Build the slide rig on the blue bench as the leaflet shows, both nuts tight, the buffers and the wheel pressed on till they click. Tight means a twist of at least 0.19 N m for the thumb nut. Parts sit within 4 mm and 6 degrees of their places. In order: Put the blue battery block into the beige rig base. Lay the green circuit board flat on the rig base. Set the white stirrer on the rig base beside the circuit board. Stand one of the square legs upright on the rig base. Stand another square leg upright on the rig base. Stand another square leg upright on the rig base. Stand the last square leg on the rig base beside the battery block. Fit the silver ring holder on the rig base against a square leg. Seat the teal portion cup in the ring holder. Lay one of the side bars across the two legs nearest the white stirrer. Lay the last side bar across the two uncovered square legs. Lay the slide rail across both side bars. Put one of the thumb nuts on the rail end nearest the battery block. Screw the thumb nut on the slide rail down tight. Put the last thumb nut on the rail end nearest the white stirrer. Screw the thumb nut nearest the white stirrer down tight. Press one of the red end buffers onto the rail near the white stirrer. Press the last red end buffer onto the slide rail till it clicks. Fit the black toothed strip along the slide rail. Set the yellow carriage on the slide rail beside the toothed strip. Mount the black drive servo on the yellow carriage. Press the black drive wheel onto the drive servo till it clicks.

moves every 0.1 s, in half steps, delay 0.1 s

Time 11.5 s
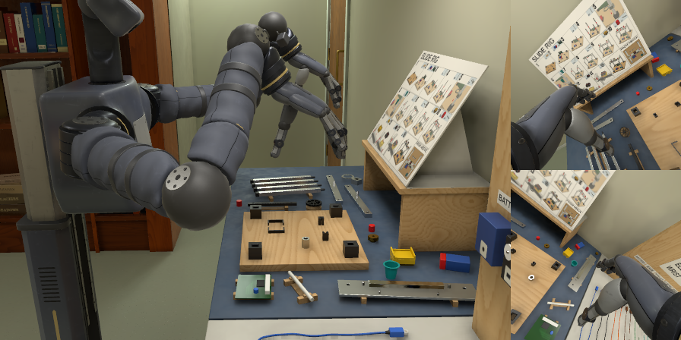C518 R521560473500600500600500501096t515488623i521606624m504606625r487607622l472604602e477557409 L536556569500600500400500499096t515512623i521394624m504394625r487393622l472396602e491560627

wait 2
Ri501500500r500489501l500498501
Ri502500500m501500500r500458494l502476507
Rm502500500r502437467l506446496
Rr503452448l507440467
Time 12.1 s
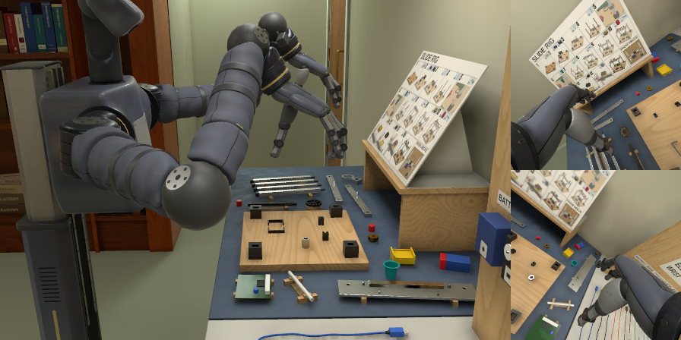C518 R521560473500600500600500501096t515488623i523605624m505606625r488560612l475574609e477557409 L536556569500600500400500499096t515512623i521394624m504394625r487393622l472396602e491560627

Ri501500500l505464455
Rl501491467
Rl500501486
Rr500500498l500501496
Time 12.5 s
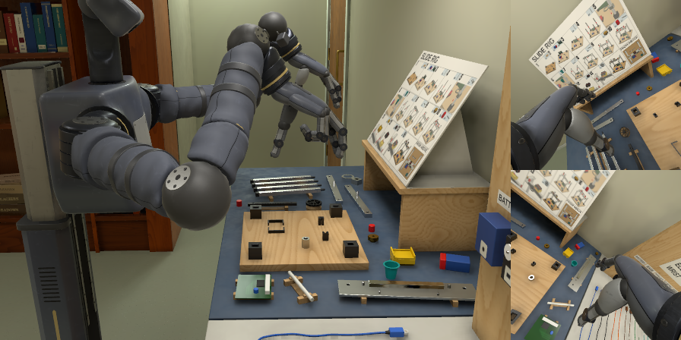C518 R521560473500600500600500501096t515488623i524605624m506606625r490540571l479538564e477557409 L536556569500600500400500499096t515512623i521394624m504394625r487393622l472396602e491560627

R500506500r500501496l500501497 L500506500
R500520500r500500498e500518500 L500520500e500520500
R500536500r500500498e500536500 L500536500e500536500
R500544500e500546500 L500544500e500544500
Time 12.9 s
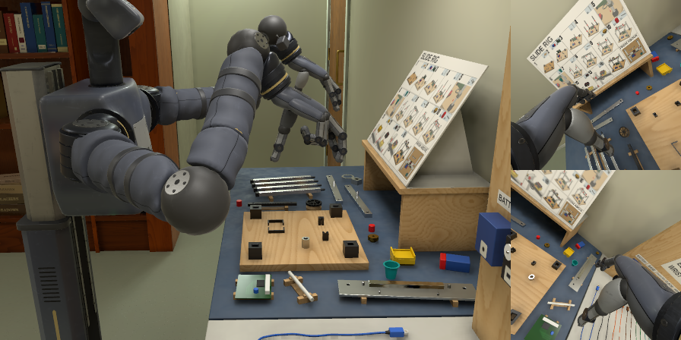C518 R521565473500600500600500501096t515488623i524605624m506606625r490540567l478539560e477562409 L536560569500600500400500499096t515512623i521394624m504394625r487393622l472396602e490564627

R500544500e499542499 L500544500e499542501
R500538500e500538500 L500538500e500538500
R500522500e503528503 L499524501e503528497
R499506501
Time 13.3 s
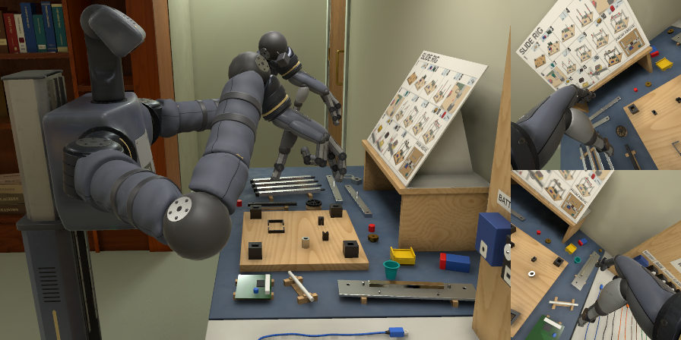C518 R521573473500600500600500501096t515488623i524605624m506606625r490540567l478539560e477570409 L536568569500600500400500499096t515512623i521394624m504394625r487393622l472396602e490572627

hold
hold
hold
hold
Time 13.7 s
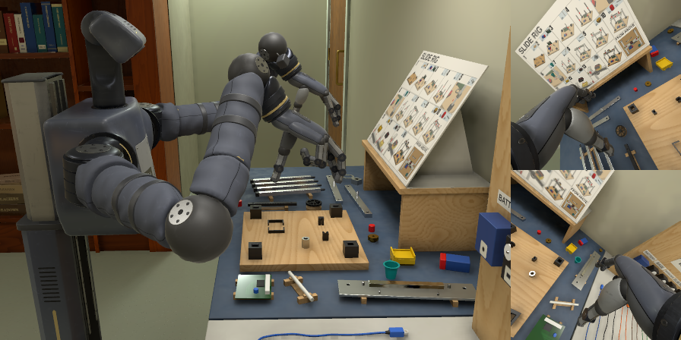C518 R521573474500600500600500501096t515488623i524605624m506606625r490540567l478539560e477570409 L536568570500600500400500499096t515512623i521394624m504394625r487393622l472396602e491572627

R511506500499494499500t500501500i500499500m500499500
R523512503496488499500t500503501i500497501m500497500e496498496
R533516504491480497500t500506502i500495502r500500499e493490493
R540518505490474496500t500504501i500496501m500496500e493490493
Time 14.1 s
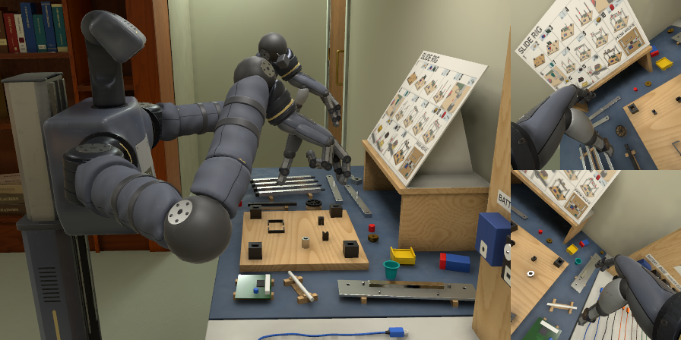C518 R526575474501600497599499510096t515491624i524603625m506604625r490540566l478539560e476569409 L536568569500600500400500499096t515512623i521394624m504394625r487393622l472396602e491572627

R543520505490472496500t500505501m500499500e499502499
R545522505490472496500t500511502i500495501m500496501r500500498l501500498e506510506
R545524505490472496500t500502500i500499500m500499500r499500500l501500500
R545524505491472494500t500510501i500495501m500493500r500500499l500500499
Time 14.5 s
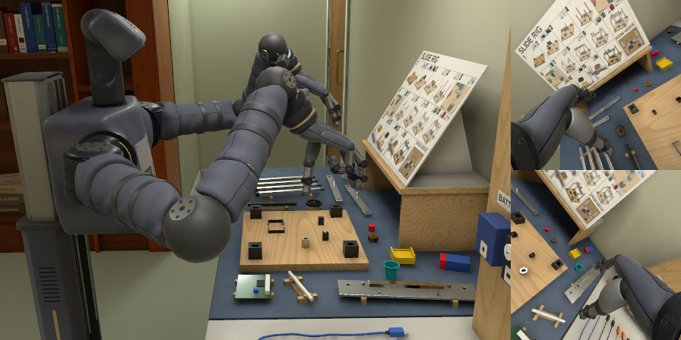C518 R536580475505599489595498531084t515500626i524597626m506600626r490540565l479539559e477570410 L536568570500600500400500499096t515512623i521394624m504394625r487393622l472396602e490572627

R544524506491472494500t500497499i500500499m501498500r500500501l500500501
R544522506490472496500t500499499i500499499m501495500
R544520506490472496500t500498499i500499499m500496500
R543520505490474496500t500501499i500497499
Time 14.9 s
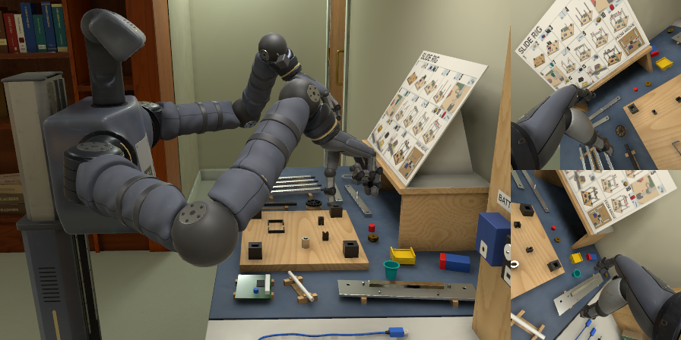C518 R546584476511598484586499551080t515500625i524595626m507594626r490540566l479539559e480573412 L536568570500600500400500499096t515512623i521394624m504394625r487393622l472396602e490572627

R537518502493476496500t500501500i500499500m500499500
R530514504493480496500t500512501i500494501m500494500r500501498l500500498
R523508503494486497500t500502500i500497500m500497500r500501500l501500500
R514504503497490497500t500507500i500495500m500497499r500500499l501500500
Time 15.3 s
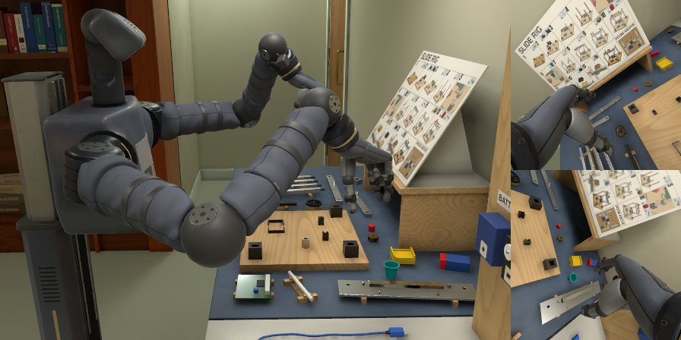C518 R553588476516597480577500563068t515507625i523590626m506590626r490541565l479539559e482574415 L536568569500600500400500499096t515512623i521394624m504394625r487393622l472396602e490572627

R507502501t500496499i500501500m500501500r500500501l500500501
hold
R500498500500500500500r500500501
hold
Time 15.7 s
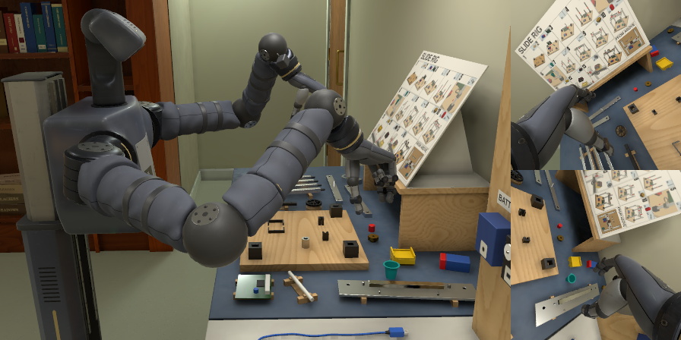C518 R554588477517597480576500565072t515503624i524591626m506590626r490540566l479539559e482575415 L536568569500600500400500499096t515512623i521394624m504394625r487393622l472396602e490572627

R501500501t499500500i500499500 L500500500
R511508503499496499500t500501500
R526518508497490497500i500498500m500499500
R543528516497486494500t500505501i500501500m500498500
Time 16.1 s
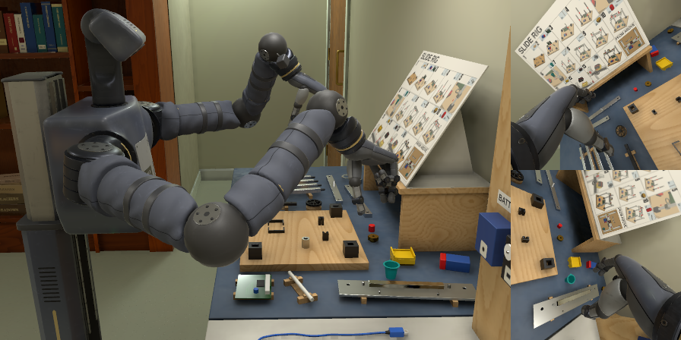C518 R556589477518596480574500567072t515503624i524590626m506590626r490540566l479539559e482575415 L536568569500600500400500499096t515512623i521394624m504394625r487393622l472396602e490572627

R555534520496482493500t500502500i500499500
R560538522494478492500t500505500m500498500
R560538522494478492500t501511499i500495500m500495499r500500497l500500498
R558536520494480492500t500501500i500501500m500499500r500499500l501500500
